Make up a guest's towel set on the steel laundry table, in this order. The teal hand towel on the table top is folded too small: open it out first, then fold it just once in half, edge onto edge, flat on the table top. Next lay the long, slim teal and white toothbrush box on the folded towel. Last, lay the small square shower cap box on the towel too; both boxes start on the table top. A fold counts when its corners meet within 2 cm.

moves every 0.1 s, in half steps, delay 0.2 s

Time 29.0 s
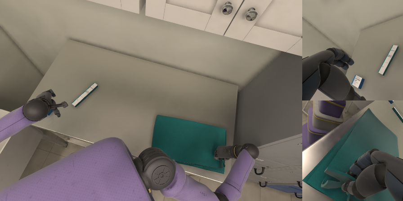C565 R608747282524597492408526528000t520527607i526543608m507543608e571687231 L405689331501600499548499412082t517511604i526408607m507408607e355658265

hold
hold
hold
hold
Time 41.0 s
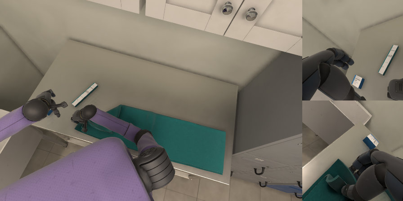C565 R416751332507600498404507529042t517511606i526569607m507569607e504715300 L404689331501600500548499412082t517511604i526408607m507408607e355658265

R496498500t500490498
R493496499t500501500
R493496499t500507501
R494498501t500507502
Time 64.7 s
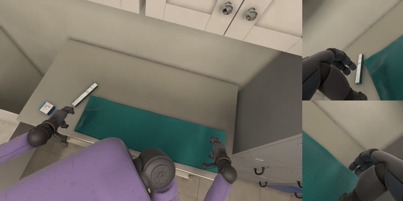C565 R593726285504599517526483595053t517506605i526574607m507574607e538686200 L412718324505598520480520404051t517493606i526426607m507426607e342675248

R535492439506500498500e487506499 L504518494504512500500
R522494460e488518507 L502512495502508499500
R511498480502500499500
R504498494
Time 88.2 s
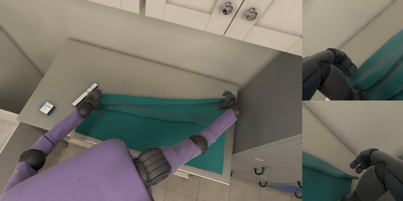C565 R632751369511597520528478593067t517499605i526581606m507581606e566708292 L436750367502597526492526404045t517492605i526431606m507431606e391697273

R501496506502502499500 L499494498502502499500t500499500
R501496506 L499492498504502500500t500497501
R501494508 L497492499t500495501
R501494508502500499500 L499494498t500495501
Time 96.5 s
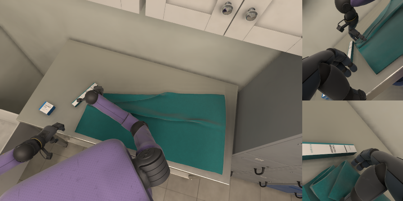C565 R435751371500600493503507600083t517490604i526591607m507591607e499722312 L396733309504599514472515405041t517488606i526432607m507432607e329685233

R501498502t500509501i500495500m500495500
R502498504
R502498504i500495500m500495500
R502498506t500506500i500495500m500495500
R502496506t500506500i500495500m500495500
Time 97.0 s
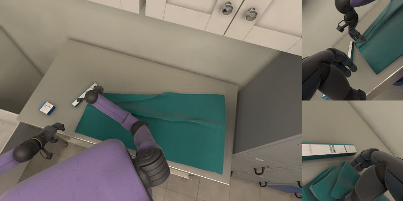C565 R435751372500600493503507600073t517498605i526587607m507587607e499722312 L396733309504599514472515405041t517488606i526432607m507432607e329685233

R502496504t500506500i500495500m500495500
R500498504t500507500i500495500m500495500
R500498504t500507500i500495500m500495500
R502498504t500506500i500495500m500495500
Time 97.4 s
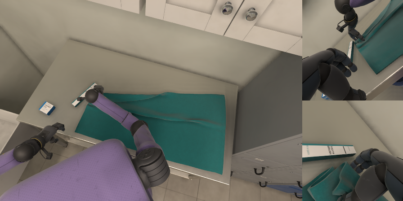C565 R435751373500600493503507600060t517505605i526581607m507581607e498721313 L396733309504599514472515405041t517488606i526432607m507432607e329685233

R502496504t500505500i500495500m500495500
R502496506t500504500i500495500m500495500
R502498506t500504500i500495500m500495500
R502500504i500495500m500495500
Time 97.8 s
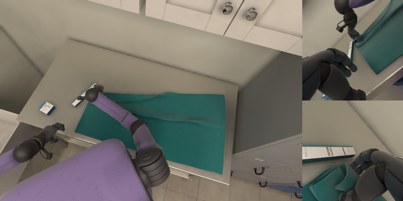C565 R435751374500600493503507600048t517511605i526574607m507574607e498721313 L396733309504599514472515405041t517488606i526432607m507432607e329685233

R502498504t500498500i500495500m500495500
R502498504i500495500m500495500
R502498504i500495500m500495500
R500498504i500495500m500495500
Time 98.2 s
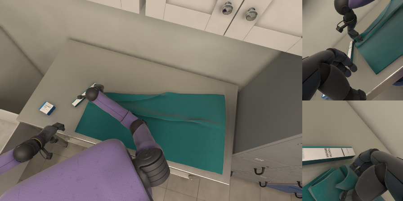C565 R435752376500600493503507600042t517511605i526568607m507568607e498720314 L396733309504599514472515405041t517488606i526432607m507432607e329685233

R501496506i500495500m500495500
R502496506i500495500m500495500
R502498504i500495500m500495500
R502498504i500495500m500495500
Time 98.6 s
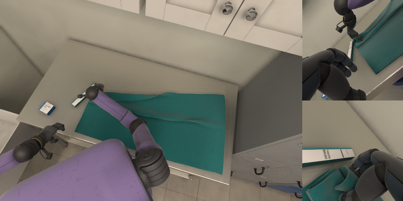C565 R435752377500600493503507600037t517509605i526562607m507562607e497720315 L396733309504599514472515405041t517488606i526432607m507432607e329685233

R502498504i500495500m500495500
R502498504i500495500m500495500
R502498504i500495500m500495500
R502498504i500495500m500495500
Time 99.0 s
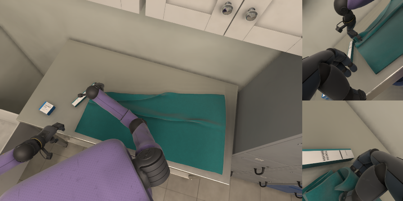C565 R435752378500600493503507600031t517509605i526556607m507556607e497719315 L396733309504599514472515405041t517488606i526432607m507432607e329685233

R502498504i500495500m500495500
R500498504i500495500m500495500
R501498506i500495500m500495500
R502498506i500495500m500495500
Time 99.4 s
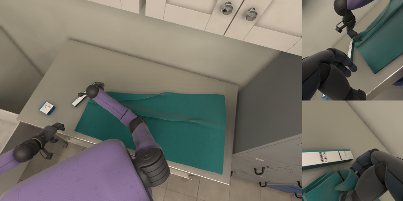C565 R435752380500600493503507600025t517509605i526550607m507550607e497719316 L396733309504599514472515405041t517488606i526432607m507432607e329685233

R502498504i500494500m500494500
R502498504i500494500m500494500
R502496504t500506500m500496500
Rt501519498i500493496m500496498
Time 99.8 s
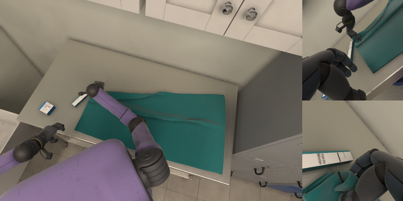C565 R435752381500600493503507600019t517509605i526543607m507543607e496718316 L396733309504599514472515405041t517488606i526432607m507432607e329685233

R502496499t502531493i500486490m500492495
R503486503t503536488i500480486m500489493
R504474509i500482488m500490495
R505468511t503528489
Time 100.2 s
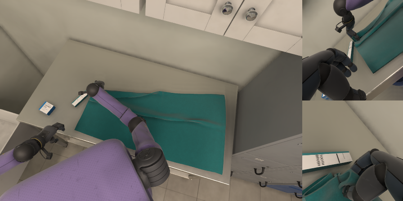C565 R435751382500600493503507600000t517523604i526538604m507538604e496718317 L396733309504599514472515405041t517488606i526432607m507432607e329685233

R505470511t503529488
R503480507
R503492501t504530488
hold
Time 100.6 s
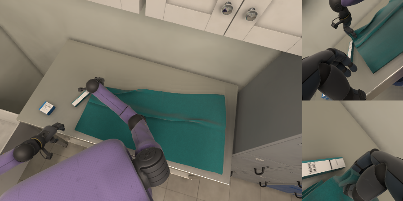C565 R436746385500600493503507600000t517524604i526538605m507538605e496715319 L396733309504599514472515405041t517488606i526432607m507432607e329685233

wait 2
R502486506503500501500
R504474514505502502500
R506454524511504504500
R508440534516504506500
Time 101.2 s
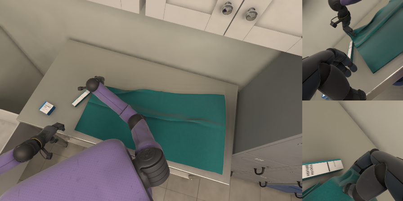C565 R436743386499600495503505600000t517525605i526539606m507539606e496715320 L396733309504599514472515405041t517488606i526432607m507432607e329685233

R509438542518504507500
R511444545518506507500
R509464551518506507500
R508488555518504507500
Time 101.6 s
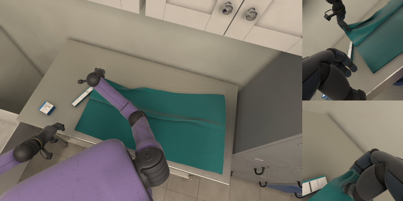C565 R438731396494600508507493599000t517525605i526539606m507539606e496711323 L396733309504599514472515405041t517488606i526432607m507432607e329685233

R511512561518502507500e503488512
R511528561516502506500e498488512
R508536555514502507500
R504538544511502506500
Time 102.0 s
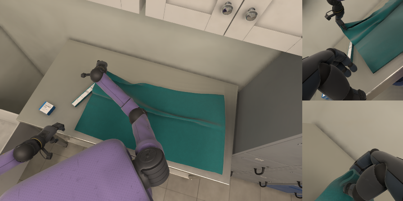C565 R440733409490597520510481598000t517525605i526539606m507539606e497708325 L396733309504599514472515405041t517488606i526432607m507432607e329685233

R505542533509502505500
R504546524508502503500
R503546518
R502540514503500501500
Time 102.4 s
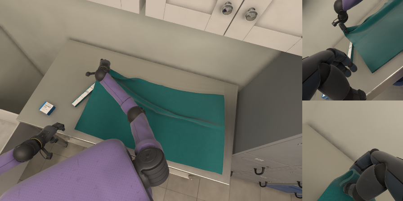C565 R441743418487595527512474596000t517525605i526539606m507539606e494707326 L396733309504599514472515405041t517488606i526432607m507432607e329685233

R503530512503502501500
R502518506
R502506499503500501500
hold
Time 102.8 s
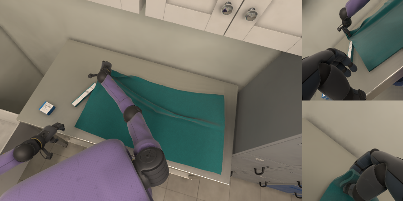C565 R441751421487595529513473595000t516525605i526539606m507539606e489705326 L396733309504599514472515405041t517488606i526432607m507432607e329685233

hold
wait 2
R503496501t504528488
Rt502518495i500494495m500501499
R503496503t501496501i500519501m500522502
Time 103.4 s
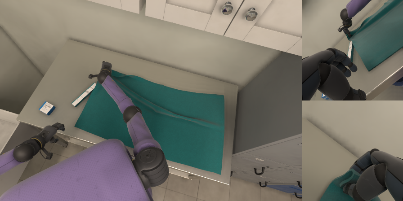C565 R441751421486595529513472595000t516525605i526539606m507539606e489705326 L396733309504599514472515405041t517488606i526432607m507432607e329685233

R506498504503500501500t500479501i500533501m500532501
R504496505t500474501i500530500m500534500
R506498504503500501500t500480500i500522499m500520499
R506496504503498503500t500492499i500510499m500509499
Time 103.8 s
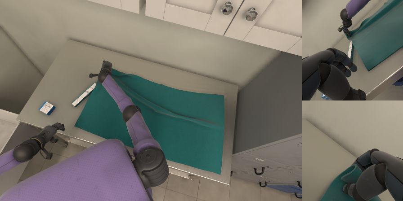C565 R441751423486594530513471595031t517516606i526563608m507563608e489704326 L396733309504599514472515405041t517488606i526432607m507432607e329685233

R506496504t500497500i500503500
R507496506503500501500t500498499i500501500
R507496506503500501500
R506496504503500501500
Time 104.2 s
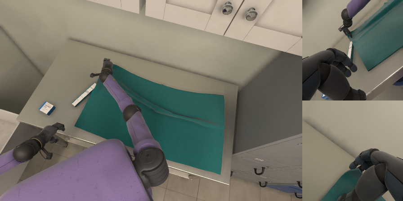C565 R442751424484594532513470595059t517502606i526577607m507577607e489703327 L396733309504599514472515405041t517488606i526432607m507432607e329685233

R506496504503500503500
R506496504503498503500t499501500
R508494503t499501501
R506494504503500501500
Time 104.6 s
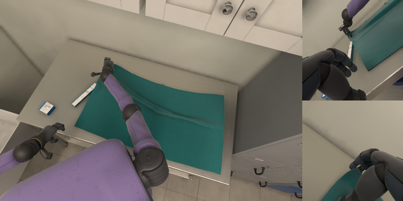C565 R443751426483593533513468594059t517502605i526577607m507577607e489703327 L396733309504599514472515405041t517488606i526432607m507432607e329685233

R506494504505500502500
R506494504t500501500
R509496505503500501500t500502500
R506494504503498501500
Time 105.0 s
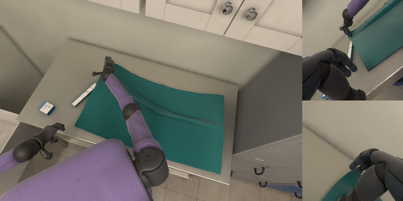C565 R444750428482592536512466593059t516502606i526577607m507577607e489702328 L396733309504599514472515405041t517488606i526432607m507432607e329685233

R506494504503498503500
R506494504
R506494504503500501500
R505492502504500500500
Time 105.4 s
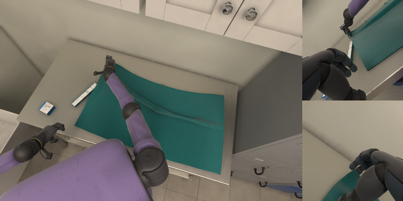C565 R445750430480591537512465593058t517504606i526577607m507577607e488700329 L396733309504599514472515405041t517488606i526432607m507432607e329685233

R506488499
R510476493
R514460487499502498500t500499500
R517448479497502497500
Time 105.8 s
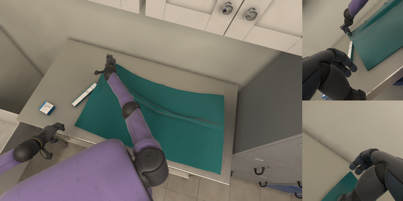C565 R446748431480590539512463592057t517504606i526577607m507577607e491701329 L396733309504599514472515405041t517488606i526432607m507432607e329685233

R516442476494502496500
R513452479496500495500
R507468486498500496500
R503484492
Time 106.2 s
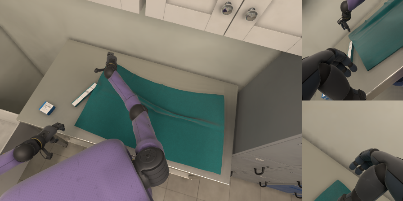C565 R449738427483591537513465593058t517503606i526577607m507577607e499706328 L396733309504599514472515405041t517488606i526432607m507432607e329685233

hold
hold
hold
hold
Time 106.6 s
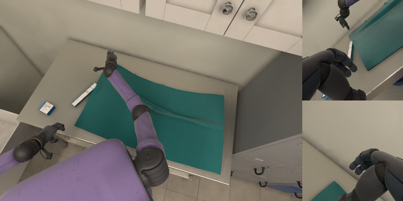C565 R450735426484592536512466593058t517503606i526577607m507577607e500706328 L396733309504599514472515405041t517488606i526432607m507432607e329685233

R501496497
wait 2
R510494489t500511500i500489500m500489500e514500503 Lt500497500i500503500m500501500
R524492481497502499500t500508500i500495500m500497500 Lt500487498i500509498m500505499
R544492470495502498500t500503500i500497500m500497500 Lt500495499i500504499m500502499
R561490461494502496500t500503500i500495500m500495500 Lt500501500i500500501m500500501
R576488450494502496500t500503500i500495500m500495500 Li500498501m500498501
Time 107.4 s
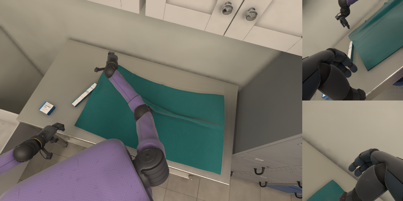C565 R453734424485592535513467593045t517510606i526571607m507571607e507708327 L396733309504599514472515405030t517481605i526436606m507436606e329685233

R587486443494504496500
R590486442493504494500t500504499i500496499m500498499
R592486441491504495500t501516497i500488497m500493498
R591486439491504495500t500504500i500496500m500498500e592492471
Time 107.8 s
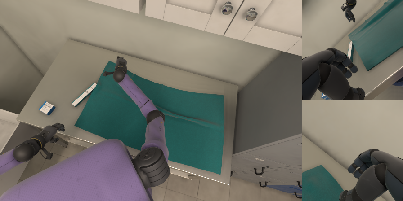C565 R470732413488594532514470594038t517513606i526567607m507567607e526713321 L396733309504599514472515405035t517485605i526434607m507434607e329685233

R591484439491504495500t500497501i500502501m500502501
R592486441491504495500
R590486442491504495500
R592486441493504494500
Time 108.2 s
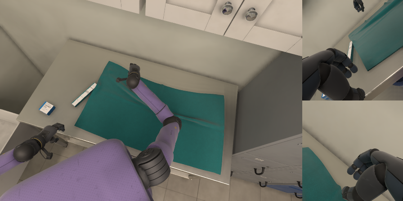C565 R491729400493596526516475596031t517517606i526564606m507564606e546710313 L396733309504599514472515405035t517485605i526434607m507434607e329685233

R592486441493504494500
R590486442491504495500
R588486440491504495500e559476440
R589486440491504495500e545494428
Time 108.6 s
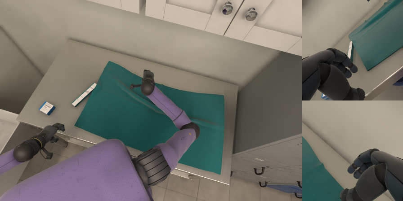C565 R511727387497598521517480596035t517515606i526565607m507565607e565702302 L396733309504599514472515405035t517485605i526434607m507434607e329685233

R591488439491504495500e538500422 L502498499498500501500
R588488436494504496500 L503498501
R585492431494504496500 L504498505
R582496428495504498500 L508496508498502501500
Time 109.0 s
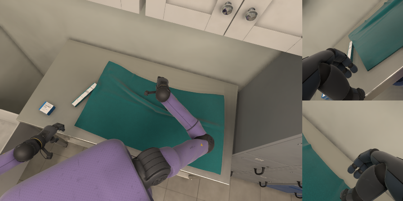C565 R530724374501599515519485597035t517514606i526566607m507566607e574702284 L396733309504599513472514405035t517485605i526434607m507434607e329685234

R580500422495504498500 L508496509
R577500421496502500500e500506398 L509498511498502501500
R574500420496502500500e498498399 L512498512
R574502420496504500500e492494401 L512498512498502501500
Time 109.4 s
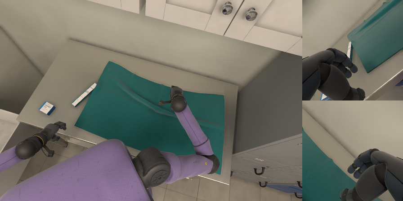C565 R548724357502599511521488597035t517514606i526565607m507565607e575705262 L398733312503599512471512405035t517485605i526434607m507434607e331685237

R574502418496504500500e483496405 L510498513
R574500420496502500500e468510416 L512498512497500499500
R574500420496502502500e461514425 L512498512496500500500
R574502420496502502500e457516436 L511496515496502502500
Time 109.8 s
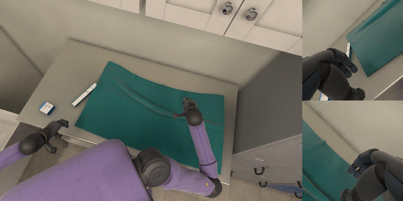C565 R564725340502600508523491597035t517514606i526565607m507565607e570705241 L401733315503599510470511405035t517485605i526434607m507434607e333685242

R574502418496502500500e461510445 L510498513
R570504415496502500500e459514455 L512500512498502501500
R565508413496502500500e461508456 L514500513498502501500
R553514412496502502500e463496449 L519502518496502502500
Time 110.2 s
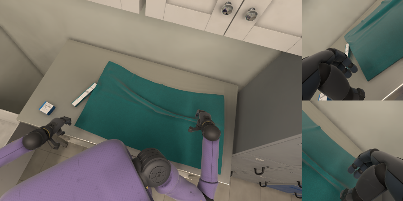C565 R581726322501600505524494597035t517514606i526566607m507565607e561708227 L403733318503600508469508405035t517485605i526434607m507434607e336684246

R547518406496502500500e460492448 L519504520496502502500
R541522402496504500500e448510459 L522506521496504502500
R533524399e445512463 L522508521496504502500
R528526399498502501500e449504463 L525510522496504502500
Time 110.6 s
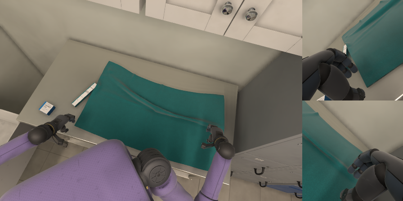C565 R592729302501600502526497597035t517514606i526565607m507565607e551709217 L407735323502600505467505406035t517485605i526434607m507434607e341684252

R531526400497502499500e452514479 L525510522496504502500
R529522411497502499500e457528501 L522506521
R522520425498502501500e467532514 L518506516498502501500
R516514445498502501500e479528518 L513504510
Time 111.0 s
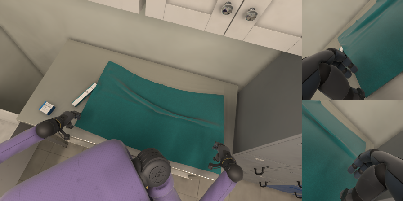C565 R599735281501600501528499596035t517514606i526565607m507565607e540712213 L413737328501600501464502407035t517485605i526434607m507434607e347684258

R510508463e489522516 L507502506498500501500
R505502481e496512511 L503498503
hold
hold
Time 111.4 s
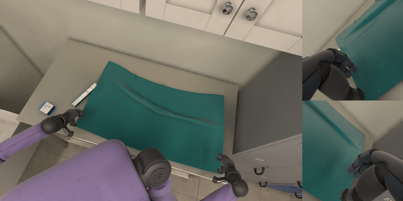C565 R602738270500600501528499596035t517514606i526565607m507565607e537717216 L415738330500600500464500407035t517485605i526434607m507434607e349684260

hold
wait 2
L498498496
R499500498 L497498497
hold
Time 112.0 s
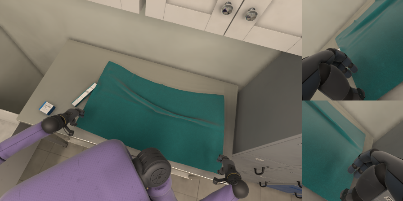C565 R602738270500600500528500596035t517514606i526566607m507566607e537717216 L415738331500600500464500407035t517485605i526434607m507434607e349684260

R499498498 L499498498
hold
R499498498
R499504498 L501504497
R502516499e495512513 L502516499
R504530498e490526528 L503532501
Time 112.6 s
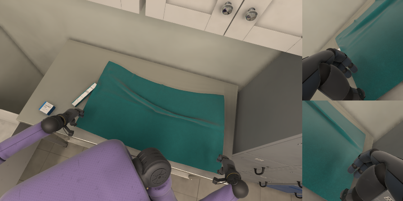C565 R602739270500600500528500596035t517514606i526566607m507566607e536717216 L415739331500600500464500407035t517485605i526434607m507434607e349685260

R506544498500498500500e488538542 L505546502502502499500
R504548500e486540548 L505548502
R504538498502498499500e488532542 L503538501
R503526497e491522534 L502526499
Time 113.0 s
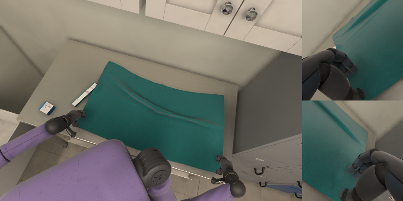C565 R603748271500600500528500596035t517514606i526566607m507566607e534725224 L416748332500600500463501407035t517485605i526434607m507434607e352690260

R501516497e493516525 L501518497
R499510498e495512519 L501510497
R499506498e496510517 L499506498
R499504498e498506512 L499502498
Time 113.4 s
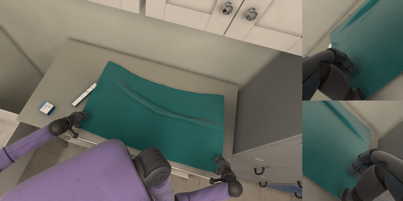C565 R603753271500600501527499596035t517514606i526566607m507566607e532728230 L416753332500600501463501407035t517485605i526434607m507434607e353692260

Re500504504
hold
hold
Ri500501500m500501500 Lt499501500
